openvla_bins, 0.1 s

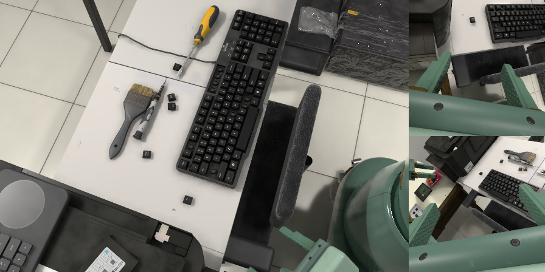R 272 -267 597, -68 67 30, -47 -71 52, 110. L 104 181 623, -42 -18 89, 65 -74 16, 69. Camera 851, -2 -38 -93

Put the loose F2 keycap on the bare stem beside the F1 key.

128 128 128 128 128 128 255 123 123 133 126 125 122 78
